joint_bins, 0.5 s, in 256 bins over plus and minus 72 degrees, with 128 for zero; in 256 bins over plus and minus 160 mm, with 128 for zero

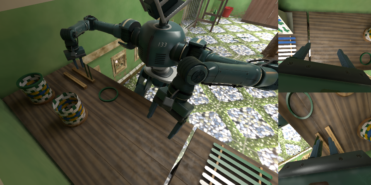R joints 102 85 -92 117 -84 98 -37, 359 -393 199, 1 0 -100, 94 -35 1, 24. L joints 128 60 -106 106 -79 81 31, 487 269 324, 38 -10 -92, -25 -97 0, 90. Torso joints 355. Base. Camera 718 337 732, -56 -39 -74, -59 81 2

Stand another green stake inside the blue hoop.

135 155 123 134 123 132 75 63 128 128 128 128 128 128 128 208 128 128 128 128
